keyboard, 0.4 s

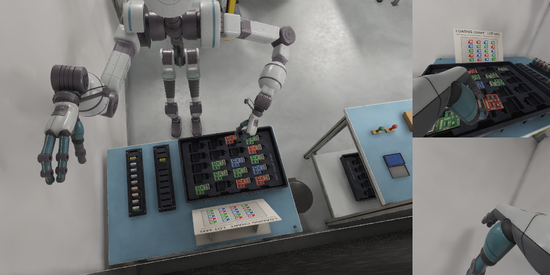R -344 678 209, 4 58 -81, 2 -81 -58, 119, tips 21 -14 152, 30 130 154, 6 130 154. L 217 1473 652, -58 80 -11, -15 2 99, 12, tips 21 -35 153, 23 -81 155, 9 -56 79. Base. Camera 1582, 2 92 40, 100 -2 0

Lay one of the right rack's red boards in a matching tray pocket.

L> d25 f9 w4 i1 q1 j1 x12
